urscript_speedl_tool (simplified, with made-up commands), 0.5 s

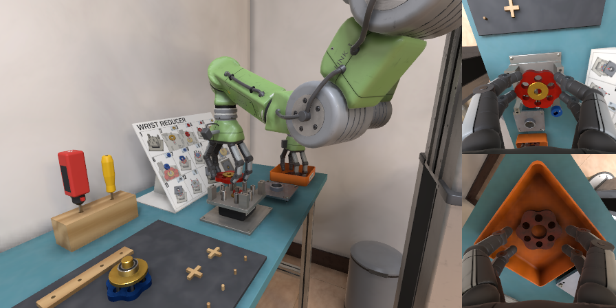R 249 329 961, 0 100 0, 26 0 -97, 86, tips 19 -51 147, 18 51 147, -18 48 146, -18 -48 147. L -15 220 627, -1 100 -1, -81 0 59, 49, tips 19 30 146, 18 -34 146, -18 -47 147, -18 43 146. Base. Camera 350, 0 25 97, 100 2 0

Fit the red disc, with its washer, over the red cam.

right: speedl(in_tool([-0.101, 0.013, -0.126, -0.01, 0.00, -0.23]), a=5)
right: rq_move(88)
right: set_thumb([0.000, 0.000, 0.000])
right: set_index([0.000, 0.000, 0.000])
right: set_middle([0.000, 0.000, 0.000])
right: set_ring([0.000, 0.000, 0.000])
left: speedl(in_tool([-0.053, -0.011, 0.051, 0.00, 0.00, -0.12]), a=5)
left: rq_move(186)
left: set_thumb([0.000, 0.000, 0.000])
left: set_index([0.000, 0.000, 0.000])
left: set_middle([0.000, 0.000, 0.000])
left: set_ring([0.000, 0.000, 0.000])
set_base([0.000, 0.000, 0.000])
